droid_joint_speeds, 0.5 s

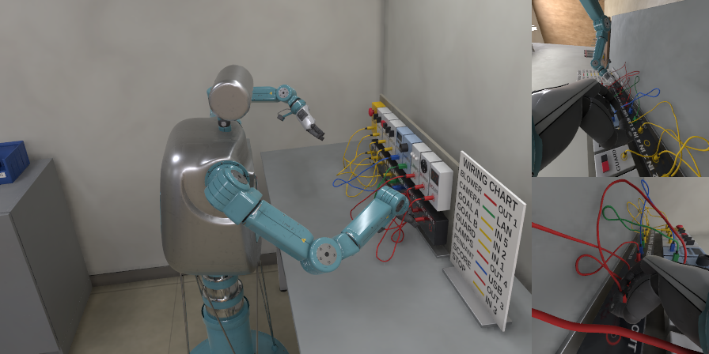R joints 55 18 -40 81 54 -55 -72, 654 -73 65, 67 0 -74, 0 100 0, 0, tips 18 35 107, 19 57 108, 6 43 74. L joints 75 100 -61 124 -57 44 90, 440 341 228, 67 0 -75, 0 100 0, 11, tips 17 -28 107, 17 -66 108, 6 -43 75. Torso joints 268. Base. Camera 130 -1368 921, 4 90 -44, 99 -9 -9

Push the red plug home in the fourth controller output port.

[0.02, -0.01, 0.00, -0.03, 0.01, 0.00, -0.01, 1.00, 0.000, 0.009, -0.002, 0.000, 0.005, 0.001, 0.000, 0.000, 0.000, 0.00, 0.00, 0.00, 0.00, 0.00, 0.00, 0.00, 0.88, 0.000, 0.000, 0.000, 0.000, 0.000, 0.000, 0.000, 0.000, 0.000, 0.000, 0.000, 0.000, 0.000]
